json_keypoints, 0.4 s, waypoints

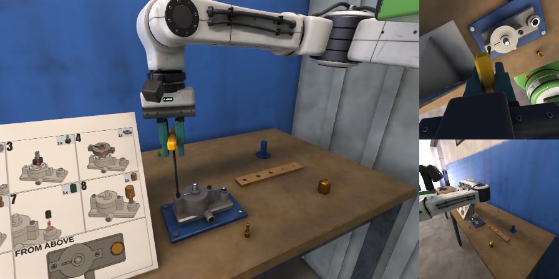R 750 315 189, 0 0 -100, -19 -98 0, 20. Base. Camera 356 364 364, 88 -29 -37, -31 -95 -2
{"arm": {"points": [750.3, 315.7, 309.4, 753.4, 334.9, 189.3, 746.0, 295.8, 189.5]}, "base": [0.0, 0.0, 0.000]}

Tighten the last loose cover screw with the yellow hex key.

{"arm": {"points": [749.5, 314.3, 309.2, 756.0, 321.1, 189.1, 741.4, 307.4, 189.2]}}
